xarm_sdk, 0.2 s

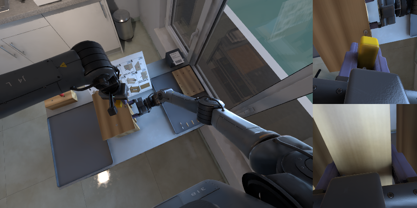R 479 58 196, 2 100 0, 100 -2 0, 74. L 461 38 412, 0 0 -100, -42 -91 0, 26. Base. Camera 209 -22 963, 30 -13 -94, -40 -92 0
right.set_servo_cartesian([478.7, 58.1, 196.3, -16.1, -89.9, -74.9])
right.set_gripper_position(672)
left.set_servo_cartesian([460.5, 37.9, 411.7, 179.9, 0.2, -25.0])
left.set_gripper_position(231)
base.move(0.0, 0.0, 0.0)

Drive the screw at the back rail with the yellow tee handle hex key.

right.set_servo_cartesian([478.2, 59.3, 196.4, -27.9, -89.9, -62.9])
right.set_gripper_position(583)
left.set_servo_cartesian([459.6, 38.3, 411.7, 179.9, 0.2, -24.0])
left.set_gripper_position(0)
base.move(0.2, 0.1, 0.0)
